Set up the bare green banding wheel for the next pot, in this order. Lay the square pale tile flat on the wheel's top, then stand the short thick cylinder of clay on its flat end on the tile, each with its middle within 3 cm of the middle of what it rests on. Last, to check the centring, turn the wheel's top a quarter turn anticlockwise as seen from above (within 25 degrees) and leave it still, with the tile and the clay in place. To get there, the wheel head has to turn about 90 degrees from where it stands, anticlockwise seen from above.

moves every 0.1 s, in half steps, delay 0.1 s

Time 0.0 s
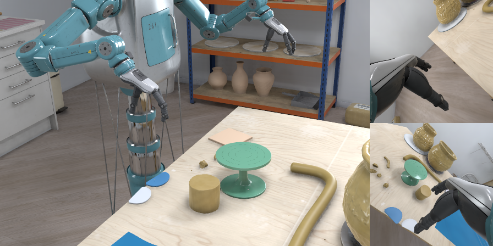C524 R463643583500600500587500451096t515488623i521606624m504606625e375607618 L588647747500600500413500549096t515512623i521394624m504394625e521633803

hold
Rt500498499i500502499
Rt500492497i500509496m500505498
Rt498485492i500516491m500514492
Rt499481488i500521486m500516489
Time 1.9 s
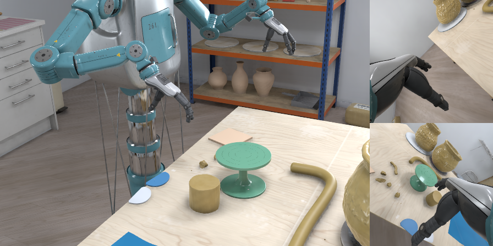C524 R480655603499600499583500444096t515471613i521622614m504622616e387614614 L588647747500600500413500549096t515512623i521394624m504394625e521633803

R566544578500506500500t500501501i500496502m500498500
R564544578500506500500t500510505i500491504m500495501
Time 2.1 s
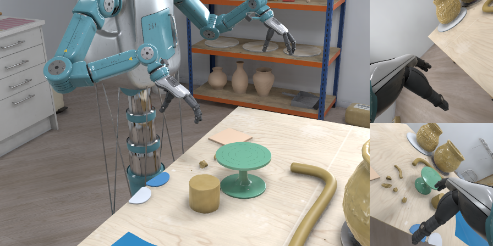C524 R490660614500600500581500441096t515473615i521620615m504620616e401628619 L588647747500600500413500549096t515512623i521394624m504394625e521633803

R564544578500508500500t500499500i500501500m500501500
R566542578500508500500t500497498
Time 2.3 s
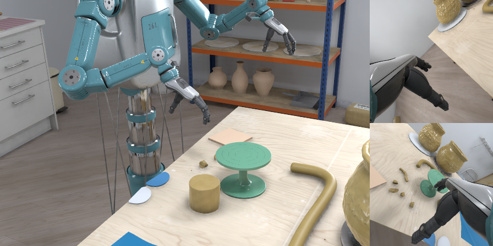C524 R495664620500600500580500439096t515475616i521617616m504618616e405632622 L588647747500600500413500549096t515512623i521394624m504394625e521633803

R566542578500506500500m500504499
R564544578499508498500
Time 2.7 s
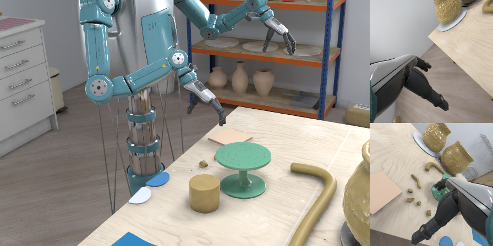C524 R509674637499600500576500435096t515473614i521621615m504621616e421643635 L588647747500600500413500549096t515512623i521394624m504394625e521633803

R562548575502508499500
R562552573501506497500e558510557
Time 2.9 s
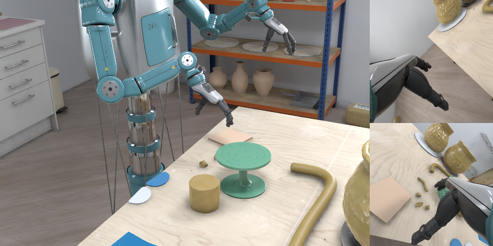C524 R516678645499600500574500432096t515473614i521621615m504621616e429646643 L588647747500600500413500549096t515512623i521394624m504394625e521633803

R558558570499506498500e555504556
R547564557500506500500e546500553
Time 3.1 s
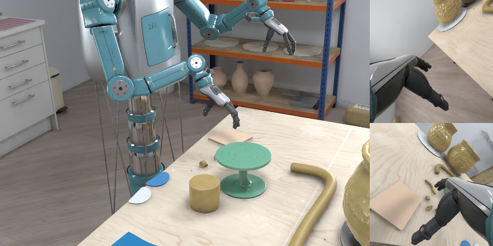C524 R523684653500600500572500430096t515473614i521621615m504621616e435647649 L588647747500600500413500549096t515512623i521394624m504394625e521633803

R535566542500506500500e533498543
R520558525
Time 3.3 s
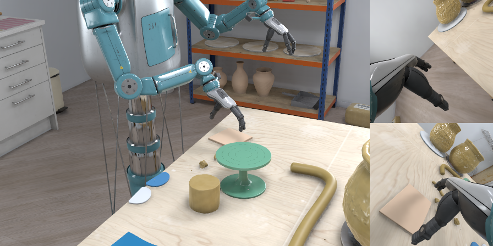C524 R528691660499600500570500429096t515473614i521621615m504621616e441647655 L588647747500600500413500549096t515512623i521394624m504394625e521633803

R507544508
R501526502
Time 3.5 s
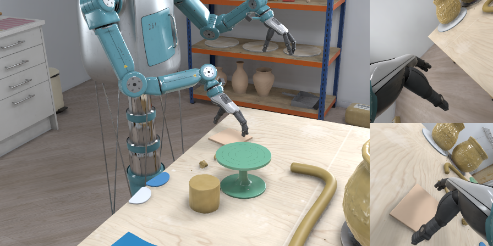C524 R531697663499600499569500427096t515473614i521621615m504621616e444647659 L588647747500600500413500549096t515512623i521394624m504394625e521633803

hold
hold
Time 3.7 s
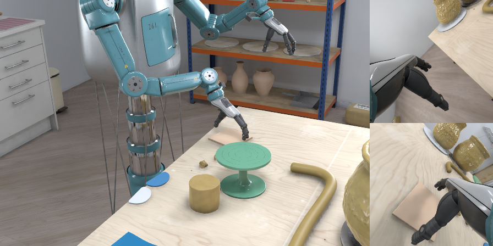C524 R531700663499600500569500428096t515473614i521621615m504621616e444647659 L588647747500600500413500549096t515512623i521394624m504394625e521633803

hold
R499502498
R499506498
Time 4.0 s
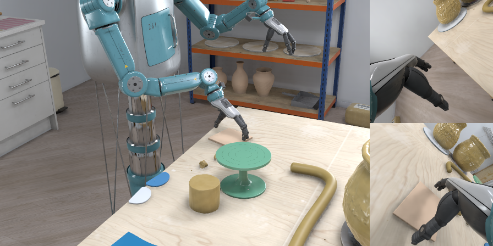C524 R531701663500600500569500428096t515473614i521621615m504621616e444647659 L588647747500600500413500549096t515512623i521394624m504394625e521633803

R499510498
R499512498501500497500
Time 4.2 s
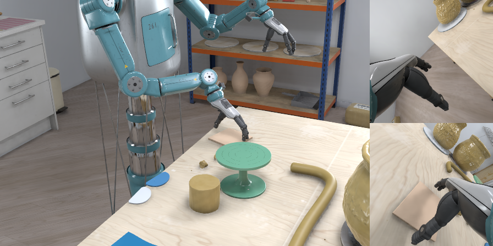C524 R531701663500600500569500428096t515473614i521621615m504621616e444647659 L588647747500600500413500549096t515512623i521394624m504394625e521633803

R499512498
R499512498
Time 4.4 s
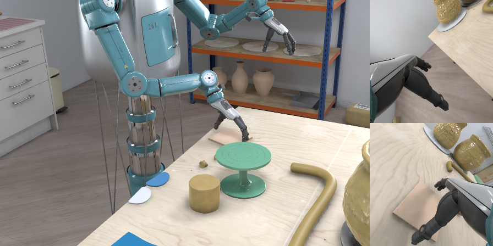C524 R531702663500600500569500428096t515473614i521621615m504621616e443647660 L588647747500600500413500549096t515512623i521394624m504394625e521633803

R500512500
R500512500
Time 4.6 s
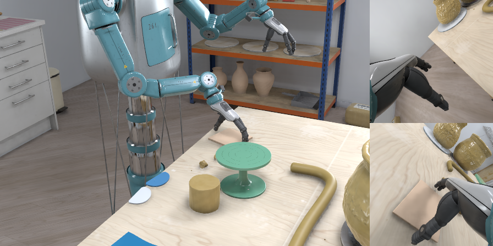C524 R531704663501600500569500428096t515473614i521621615m504621616e443647660 L588647747500600500413500549096t515512623i521394624m504394625e521633803

R500512500
R500510500
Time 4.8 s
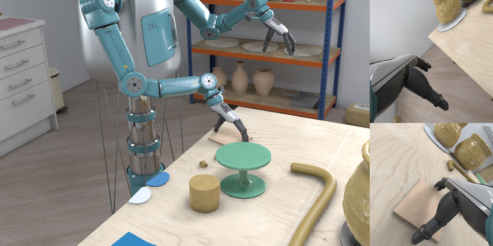C524 R531705663501600500569500428096t515473614i521621615m504621616e443647660 L588647747500600500413500549096t515512623i521394624m504394625e521633803

R500510500
R500512500
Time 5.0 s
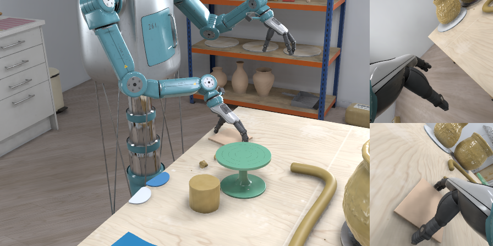C524 R531706663501600500569500428096t515473614i521621615m504621616e443647660 L588647747500600500413500549096t515512623i521394624m504394625e521633803

R500500500
hold
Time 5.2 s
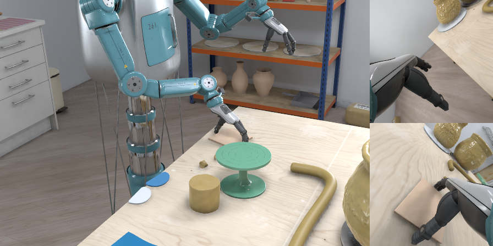C524 R531706663502600500569499428096t515473614i521621615m504621615e443647660 L588647747500600500413500549096t515512623i521394624m504394625e521633803

hold
hold
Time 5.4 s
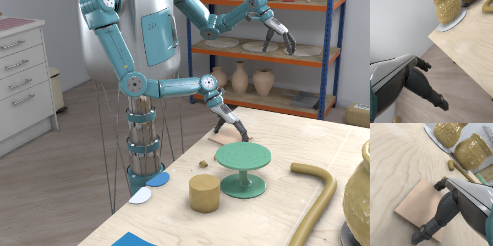C524 R531706663501600500569499428096t515473614i521621615m504622616e443647660 L588647747500600500413500549096t515512623i521394624m504394625e521633803

hold
R500500500
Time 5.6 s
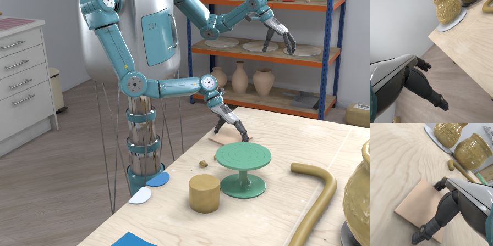C524 R531706663501600500569499428096t515473614i521621615m504622616e443647660 L588647747500600500413500549096t515512623i521394624m504394625e521633803

Rt500504503i500496503m500496504
Rt500506503i500494503m500498501
R498500501t501518507i500487505m500493502
